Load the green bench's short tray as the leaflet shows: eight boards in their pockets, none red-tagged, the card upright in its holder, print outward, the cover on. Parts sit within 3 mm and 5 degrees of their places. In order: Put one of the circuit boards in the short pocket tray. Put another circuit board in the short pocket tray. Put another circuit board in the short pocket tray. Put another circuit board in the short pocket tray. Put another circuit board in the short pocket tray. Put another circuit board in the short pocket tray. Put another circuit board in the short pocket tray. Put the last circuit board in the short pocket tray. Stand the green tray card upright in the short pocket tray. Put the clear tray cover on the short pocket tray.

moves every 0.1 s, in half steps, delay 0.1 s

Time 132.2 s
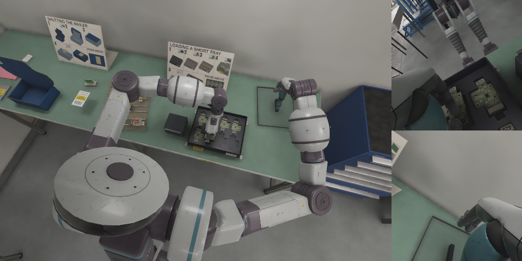C565 R612719400500600500524500597119t521486652i530630654m506630655e616704268 L520759369505598520515480597000t524457633i528429636m509445581e418679387

L500512500497498499500
L500516500496498499500
L501518502496498499500
L501520502
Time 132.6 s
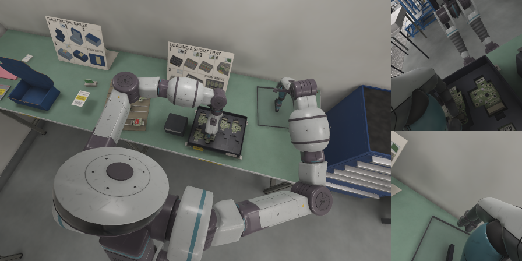C565 R612719400500600500524500597119t521486652i530630654m506630655e616704268 L520762369506598518513481597000t524457633i528429636m509445581e418681387

L500520500497500499500
L499518498
L500516500e502504499
L500516500
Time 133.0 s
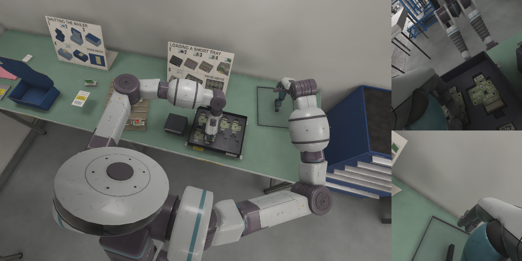C565 R612719400500600500524500597119t521486652i530630654m506630655e616704268 L521766369506598516513483598000t524457633i528429636m509445581e418684387

L500516500
L500516500
L500510500
L500506500t502495498
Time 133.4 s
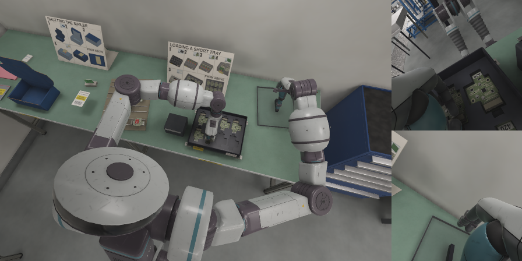C565 R612719400500600500524500597119t521486652i530630654m506630655e616704268 L521769369506598517513483598000t524457633i528429635m509445581e418685387

hold
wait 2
Lt501498499i500502499
Lt499500500i500501500
Lt500501500i500499500
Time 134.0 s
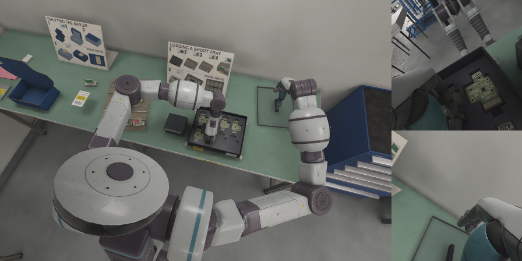C565 R612719400500600500524500597119t521486652i530630654m506630655e616704268 L521769369506598517513483598000t525457633i528429635m509445581e418686387

hold
Lt500502500i500498500
Lt500504500i499494500m500501505
Lm500500507
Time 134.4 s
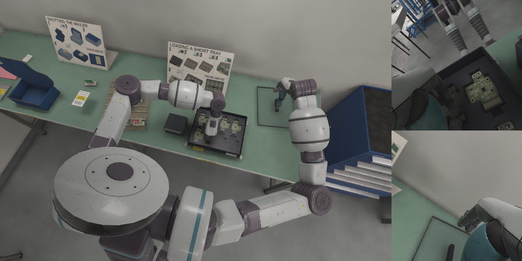C565 R612719400500600500524500597119t521486652i530630654m506630655e616704268 L521769369506598517513483598001t525458634i528428635m509445581e418686387

Lt500501500m500500508
Lm500500507
hold
hold
